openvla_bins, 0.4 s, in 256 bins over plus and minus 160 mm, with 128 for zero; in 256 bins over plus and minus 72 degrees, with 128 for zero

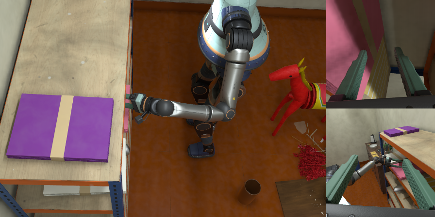R 118 -661 1516, -28 84 -46, -95 -16 28, 80. L -204 -41 1544, -92 -17 35, -18 -59 -79, 49. Camera 1390, 7 -52 -85

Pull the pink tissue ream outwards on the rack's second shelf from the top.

128 128 128 128 128 128 255 111 129 130 128 128 128 157
